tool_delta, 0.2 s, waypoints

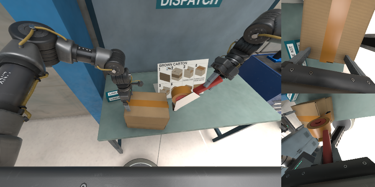R 323 364 335, -54 75 -39, 82 57 -4, 22. L -67 532 362, 12 99 -1, -6 0 -100, 110. Base. Head 0 52. Camera 1588, 0 78 62, 100 0 0

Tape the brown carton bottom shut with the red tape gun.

R501500499501500500478 L500501505501501499501 B500500500
